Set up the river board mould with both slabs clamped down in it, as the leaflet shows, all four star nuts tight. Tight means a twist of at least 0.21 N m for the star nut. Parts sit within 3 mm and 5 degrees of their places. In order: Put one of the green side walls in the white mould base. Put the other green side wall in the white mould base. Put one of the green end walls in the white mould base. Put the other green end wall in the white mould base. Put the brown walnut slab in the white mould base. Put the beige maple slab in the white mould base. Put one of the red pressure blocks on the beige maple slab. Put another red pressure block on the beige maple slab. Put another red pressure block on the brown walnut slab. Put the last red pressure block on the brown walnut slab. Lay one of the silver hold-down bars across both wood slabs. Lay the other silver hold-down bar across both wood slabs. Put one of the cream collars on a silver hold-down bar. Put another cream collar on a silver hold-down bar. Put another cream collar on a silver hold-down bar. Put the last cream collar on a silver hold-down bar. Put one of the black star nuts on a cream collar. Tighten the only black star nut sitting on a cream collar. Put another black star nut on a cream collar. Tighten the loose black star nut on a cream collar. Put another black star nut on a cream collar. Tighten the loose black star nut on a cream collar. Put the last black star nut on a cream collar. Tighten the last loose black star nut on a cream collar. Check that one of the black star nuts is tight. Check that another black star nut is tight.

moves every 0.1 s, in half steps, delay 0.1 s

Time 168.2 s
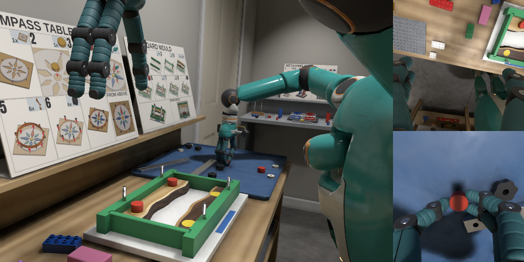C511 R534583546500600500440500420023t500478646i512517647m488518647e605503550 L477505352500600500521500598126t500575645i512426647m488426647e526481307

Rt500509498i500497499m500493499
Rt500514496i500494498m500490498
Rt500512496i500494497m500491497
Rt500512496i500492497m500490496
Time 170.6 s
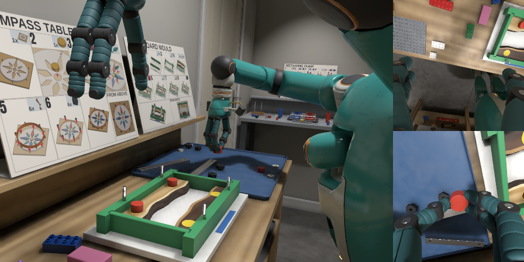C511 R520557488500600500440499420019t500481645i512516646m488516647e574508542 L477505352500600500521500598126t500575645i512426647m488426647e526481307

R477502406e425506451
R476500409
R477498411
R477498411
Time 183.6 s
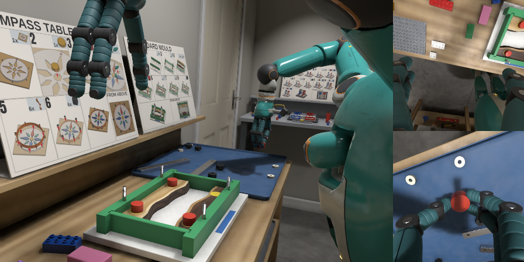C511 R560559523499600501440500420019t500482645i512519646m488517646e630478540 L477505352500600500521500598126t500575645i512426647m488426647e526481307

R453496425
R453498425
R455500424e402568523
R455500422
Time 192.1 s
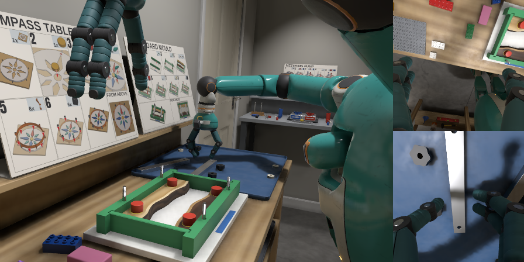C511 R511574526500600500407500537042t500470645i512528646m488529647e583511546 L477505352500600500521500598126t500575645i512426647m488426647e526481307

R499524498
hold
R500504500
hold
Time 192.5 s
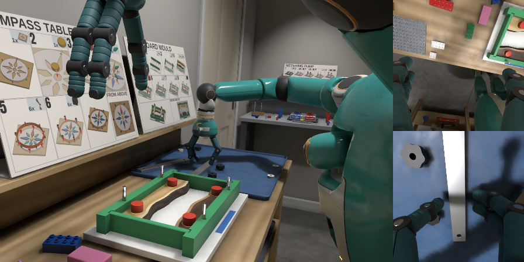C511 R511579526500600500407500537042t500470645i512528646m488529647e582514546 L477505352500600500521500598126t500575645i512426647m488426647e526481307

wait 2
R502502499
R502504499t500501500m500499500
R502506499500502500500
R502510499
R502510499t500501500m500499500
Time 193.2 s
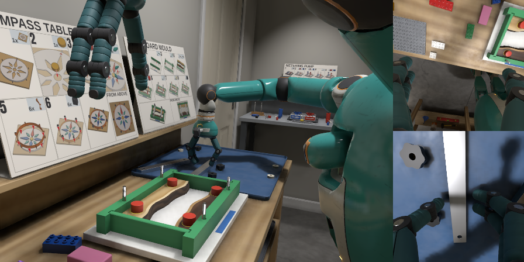C511 R511580526500600500407500537041t500470645i512528646m488528647e583514546 L477505352500600500521500598126t500575645i512426647m488426647e526481307

R502510499t500505499i500497500m500496499
R502510499t500501500i500499500m500499500
R502510499
R501510497
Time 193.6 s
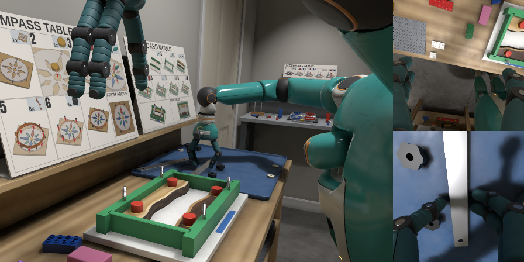C511 R512582525500600500407500538036t500473645i512527646m488526646e583515546 L477505352500600500521500598126t500575645i512426647m488426647e526481307

R499508498m500501500
R500506500
R500504500
R500504500
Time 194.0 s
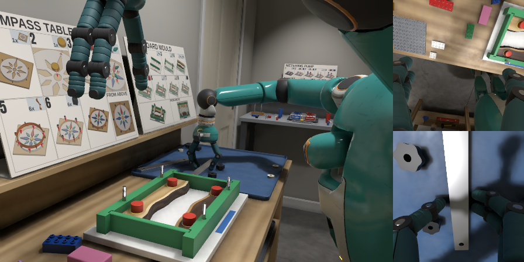C511 R512584525500600500407500538038t500472645i512527646m488527647e583516546 L477505352500600500521500598126t500575645i512426647m488426647e526481307

R500504500
R502504499
R502504499
R500504500
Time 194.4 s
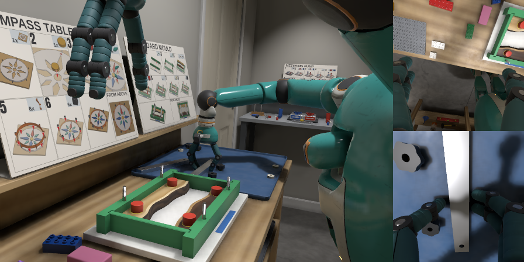C511 R512585525500600500407500538038t500472645i512527646m488527646e583516546 L477505352500600500521500598126t500575645i512426647m488426647e526481307

R500504500
R500500500
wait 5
Rt500501500i500499500m500499500
Rt500505500i500496500m500496500
hold
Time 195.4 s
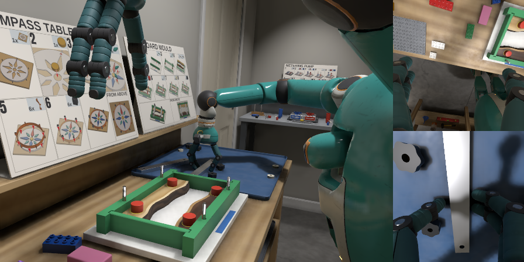C511 R512585525500600500407500538038t500472645i512527646m488527646e583516546 L477505352500600500521500598126t500575645i512426647m488426647e526481307

Rt500505500i500496500m500496500
Rt500505500i500496500m500496500
Rt500505500i500496500m500496500
Rt500505500i500501500m500496500
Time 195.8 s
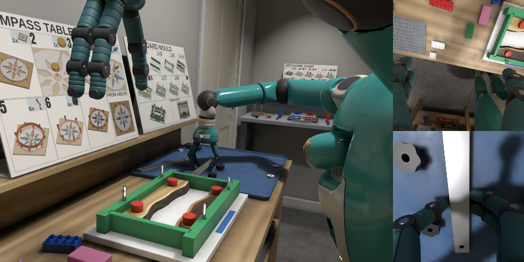C511 R512585525500600500407500538027t500478645i512523646m488523646e583516546 L477505352500600500521500598126t500575645i512426647m488426647e526481307

Rt500503499i500498499m500498499
Rt500515494i500488496m500488496
Rt500527486i500478492m500478491
Rt500532482i500474490m500473489
hold
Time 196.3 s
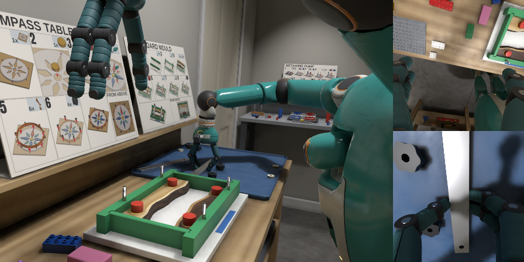C511 R512585525500600500407500538022t500481645i512521646m488521646e583516546 L477505352500600500521500598126t500575645i512426647m488426647e526481307

hold
R500494500
R501488502
R501474502
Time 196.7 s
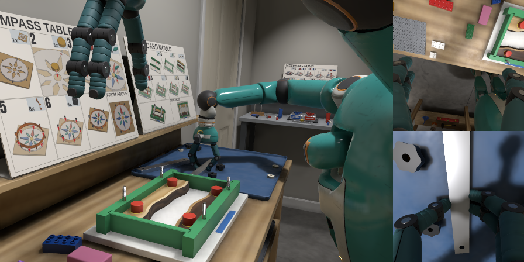C511 R512584525500600500407500538022t500482644i512521646m488521646e583516546 L477505352500600500521500598126t500575645i512426647m488426647e526481307

R500462500
R499446498500498500500
R499432498500496500500
R497424495500494500500
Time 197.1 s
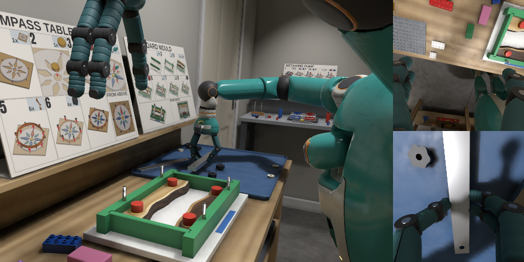C511 R512575525500600500407500537022t500482644i512521646m488521646e583513546 L477505352500600500521500598126t500575645i512426647m488426647e526481307

R496424488500490500500
R496438475500484500500
R494454458500478500500
R491474448500476500500
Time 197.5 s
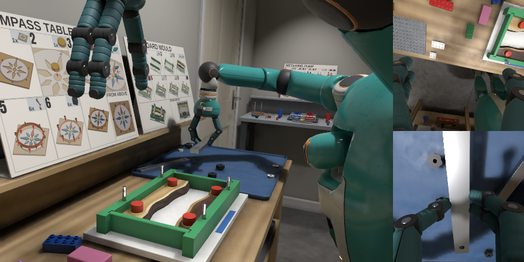C511 R511560521499600500404499527022t500482644i512521646m488521646e582508546 L477505352500600500521500598126t500575645i512426647m488426647e526481307

R490486445500474500500
R490492445500474500500
R489496443500474500500
R490496445500474500500e467500483
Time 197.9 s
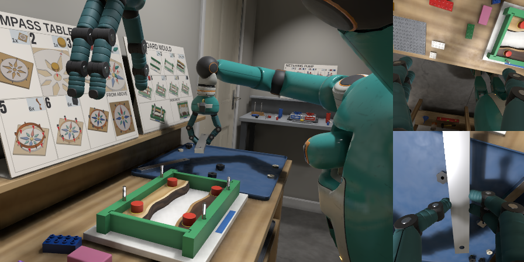C511 R509557509499600500400499508022t500482644i512521646m488521646e576508543 L477505352500600500521500598126t500575645i512426647m488426647e526481307

R490498445500474500500
R490496445500474500500
R492498446499474498500
R492496446500474500500
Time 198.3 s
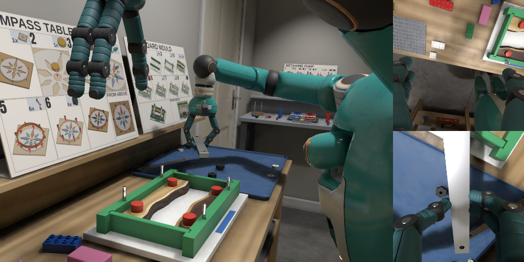C511 R507557496499600500401499487022t500482644i512521646m488521646e568509539 L477505352500600500521500598126t500575645i512426647m488426647e526481307

R491496446500474500500
R491496446500474500500
R491498446500474500500
R491500446500474500500
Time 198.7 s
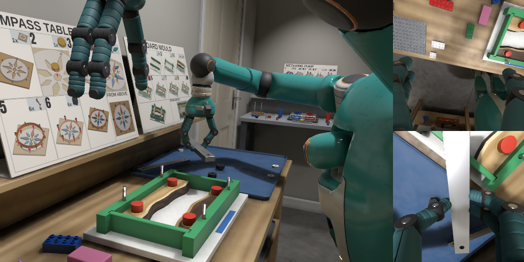C511 R505556485500600500405500468022t500482644i512521646m488521646e561510534 L477505352500600500521500598126t500575645i512426647m488426647e526481307

R490500445500474500500
R489500443500474500500
R487498439500474500500t500530484i500474489m500473488
R485496436498474501500e464496460
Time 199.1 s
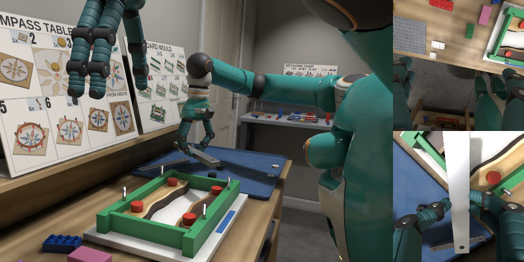C511 R502556472500600501414500449022t500482644i512521646m488521646e553512527 L477505352500600500521500598126t500575645i512426647m488426647e526481307

R484498434498474501500
R484496429500474500500
R482498426500474500500
R479496423500476500500
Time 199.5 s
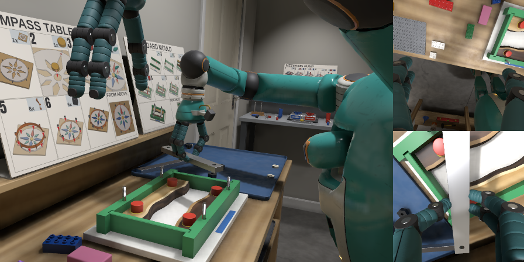C511 R499556457500600500426500433022t500482644i512521646m488521646e544512517 L477505352500600500521500598126t500575645i512426647m488426647e526481307

R479498423500478500500
R478498426499478503500
R479500428499478503500
R479500428500478500500
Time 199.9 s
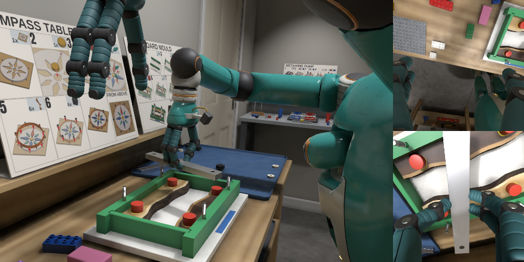C511 R494556440499600500439500421022t500482644i512521646m488521646e536512502 L477505352500600500521500598126t500575645i512426647m488426647e526481307

R480500425500478500500
R480500425500478500500
R480500425498478501500e483488428
R481504436499480503500
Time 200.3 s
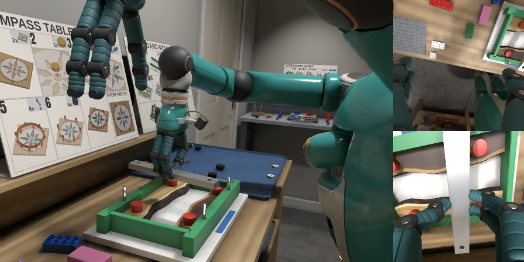C511 R489556423500600500453500412022t500482644i512521646m488521646e530511486 L477505352500600500521500598126t500575645i512426647m488426647e526481307

R483508450501484502500
R488508468500490500500
R495512487
R499510498
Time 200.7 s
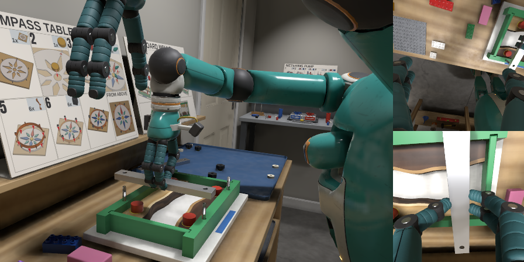C511 R486558414500600500463500407022t500482644i512521646m488521646e529510474 L477505351500600500521500598126t500575645i512426647m488426647e526481307

hold
hold
hold
hold
R502502499498500501500
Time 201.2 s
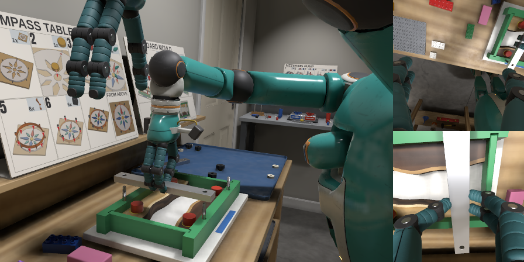C511 R486559414500600500463500407022t500482644i512521646m488521646e529511474 L477505352500600500521500598126t500575645i512426647m488426647e526481307

R502504499
R500504500498500501500
R500504500497500499500
R503504501497500499500
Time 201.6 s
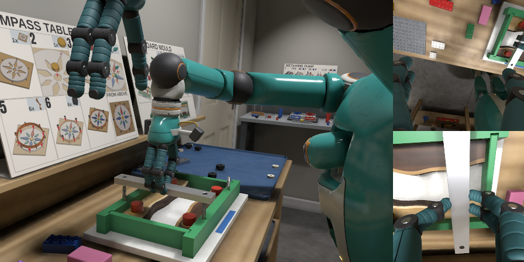C511 R486561413499600499463499407022t500482644i512521646m488521646e529512475 L477505352500600500521500598126t500575645i512426647m488426647e526481307

R503504501498500501500
R500506500498500501500t500529485
R500508500
R500508500
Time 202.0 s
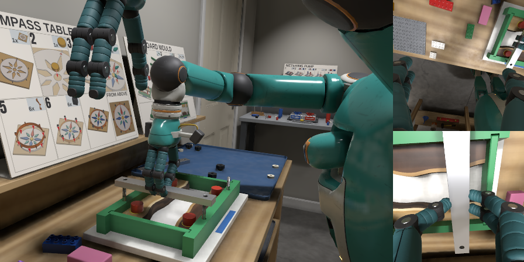C511 R486562414499600497463497407022t500482644i512521646m488520646e529513476 L477505352500600500521500598126t500575645i512426647m488426647e526481307

R499506498
R499506498
R500506500
R500508500
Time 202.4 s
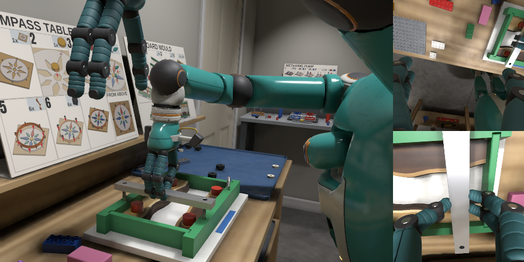C511 R486564413499600497463497407022t500482644i512521646m488520646e529514476 L477505352500600500521500598126t500575645i512426647m488426647e526481307

R500508500
R500508500
R500506500
hold
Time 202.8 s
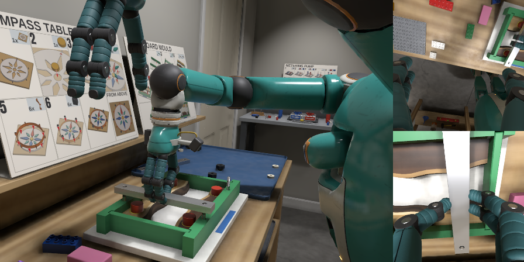C511 R486566413499600497463497407022t500482644i512521646m488520646e529515476 L477505352500600500521500598126t500575645i512426647m488426647e526481307

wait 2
R501500502
R501502502
R501504502
R501504502
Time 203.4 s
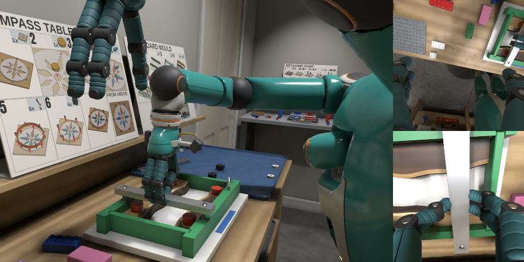C511 R486567414499600497463497407022t500482644i512521646m488520646e529516476 L477505352500600500521500598126t500575645i512426647m488426647e526481307

R500504500500498500500
R500504500
R500504500
R500504500
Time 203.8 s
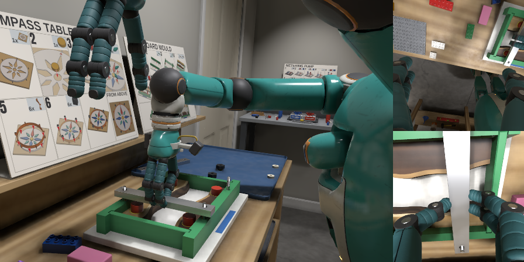C511 R486568414499600497464497407022t500482644i512521646m488520646e529516476 L477505352500600500521500598126t500575645i512426647m488426647e526481307

R500504500
R500498500
hold
hold
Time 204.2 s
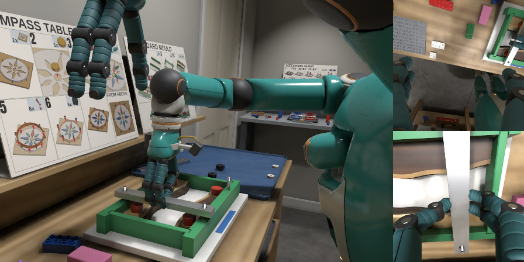C511 R486568414499600497464497407022t500482644i512521646m488520646e529516476 L477505352500600500521500598126t500575645i512426647m488426647e526481307

hold
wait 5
R499500498
R499504498
hold
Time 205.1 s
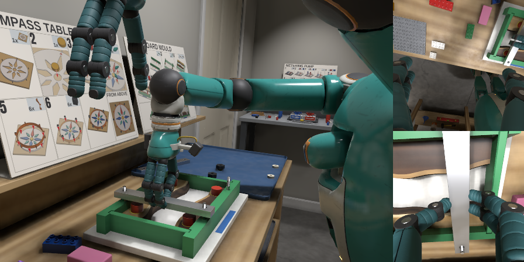C511 R486568413499600497464497407022t500482644i512521646m488520646e529516476 L477505352500600500521500598126t500575645i512426647m488426647e526481307

R500504500
R500504500
R502506499
R502504499
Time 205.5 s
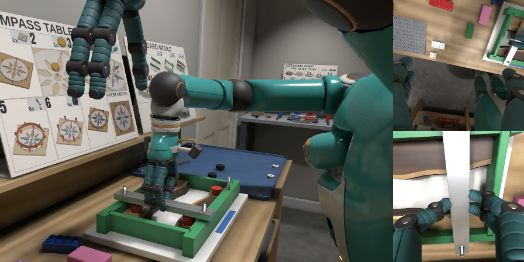C511 R486570413499600497464497407022t500482644i512521646m488520646e529517476 L477505352500600500521500598126t500575645i512426647m488426647e526481307

R502504499
R500504500
R500504500
R500504500
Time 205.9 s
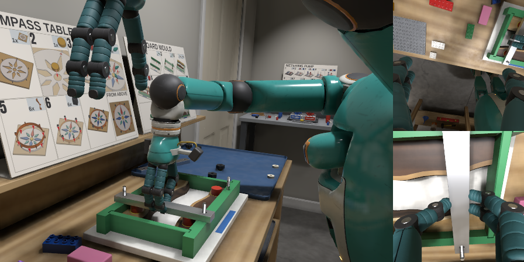C511 R486571413499600497464497407022t500482644i512521646m488520646e529518476 L477505352500600500521500598126t500575645i512426647m488426647e526481307

R500506500
R500498500
hold
hold
hold
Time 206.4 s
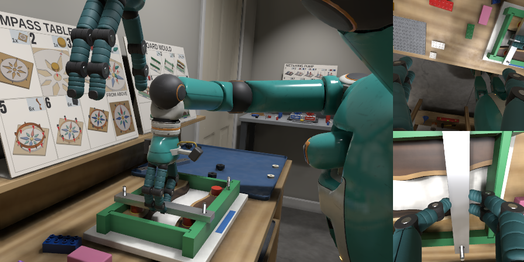C511 R486571413499600497464497407022t500482644i512520646m488520646e529518476 L476505352500600500521500598126t500575645i512426647m488426647e526481307

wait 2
R500500500t500522490i500480492m500479491
Rt500508498i500493498m500492498
Rt500499500i500501500m500501500
Rt500498500i500502500m500502500
Rt500497500i500503500m500503500
Rt500497500i500503500m500503500
hold
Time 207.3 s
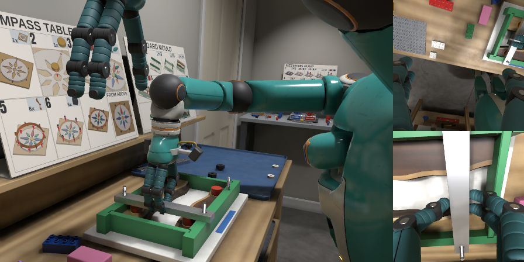C511 R486571413499600497464497407029t500478645i512524646m488524646e529518476 L477505352500600500521500598126t500575645i512426647m488426647e526481307

Rt500497500i500501500m500501500
Rt500497500m500501500
Rt500497500i500501500
hold
hold
Rt500499500
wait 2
R500492500
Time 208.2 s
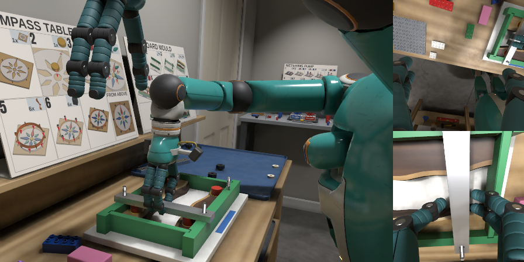C511 R486571413499600497464497407036t500473645i512526646m488525646e529518476 L477505352500600500521500598126t500575645i512426647m488426647e526481307

R500482500
R502466499502502499500
R504452503t500499500i500501500m500502500
R506442515504510498500
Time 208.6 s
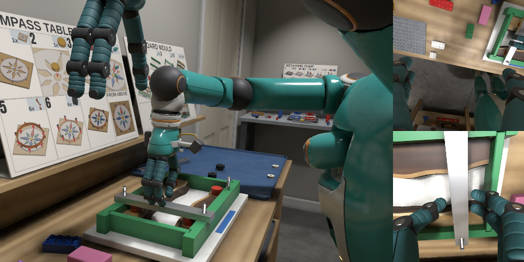C511 R486565413500600498463498407036t500473645i512526646m488525646e529516476 L477505352500600500521500598126t500575645i512426647m488426647e526481307

R507442530504520500500t500497500i500503500m500503500
R508462543503528501500
R512488550502530499500t500497500i500503500m500503500
R512498554499532498500
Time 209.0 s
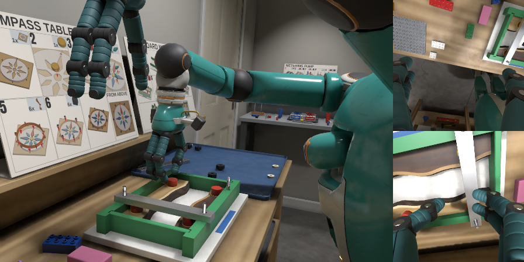C511 R488555421499600500448500415041t500471645i512528646m488528646e529510480 L477505352500600500521500598126t500575645i512426647m488426647e526481307

R510500555499534498500t500497500i500503500m500503500
R509502554500534500500e512498550
R511502553500532500500t500496500i500503500m500503500
R514498554502532499500
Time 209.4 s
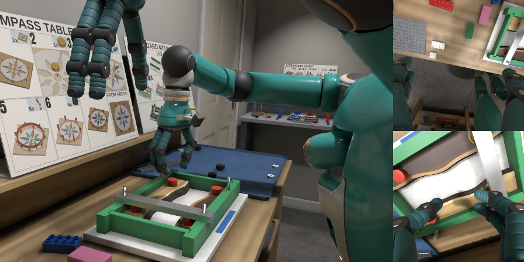C511 R490555431499600500430499428046t500468645i512531646m488531646e532511492 L477505352500600500521500598126t500575645i512426647m488426647e526481307

R514496554502532499500t500497500i500504500m500504500e518492549
R514498554500534500500m500503500
R514500554499534498500t500497500i500504500m500504500
R514500554499532498500
